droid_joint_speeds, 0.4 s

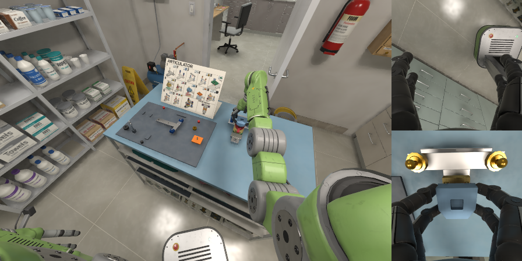R joints 18 31 55 18 133 130 -122, 619 -369 103, 1 -1 -100, -54 -84 0, 51, tips 19 -33 146, 18 34 146, -18 32 146, -18 -31 146. L joints 66 -51 91 78 106 163 131, 202 462 86, 0 0 -100, 0 -100 0, 126, tips 18 74 147, 18 -74 147, -18 -74 147, -18 74 147. Torso joints 752. Base. Head -10 50. Camera 109 -13 694, 63 -11 -77, -17 -98 0

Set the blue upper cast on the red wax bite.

[-0.01, -0.08, 0.04, 0.03, 0.01, -0.01, 0.00, 0.71, 0.000, 0.000, 0.000, 0.003, -0.001, -0.001, 0.003, 0.001, -0.001, 0.003, -0.001, 0.000, 0.00, 0.00, 0.00, 0.00, 0.00, 0.00, 0.00, 0.00, 0.000, 0.000, 0.000, 0.000, 0.000, 0.000, 0.000, 0.000, 0.000, 0.000, 0.000, 0.000, 0.000, 0.000, 0.000, 0.000, 0.00, 0.00]
